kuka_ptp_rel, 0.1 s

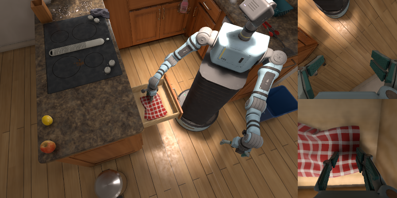R joints 12 34 83 28 -93 -137, 373 -426 764, 6 -9 -99, -73 -68 1, 50. L joints 66 0 45 0 -112 0, 552 212 957, 0 0 -100, 0 100 0, 120. Torso joints 351. Camera 923 -159 1970, -39 -20 -90, -45 89 0

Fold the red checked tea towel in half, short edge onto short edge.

R: PTP_REL {A1 0.22, A2 -0.52, A3 -1.38, A4 -0.54, A5 1.04, A6 -0.58}
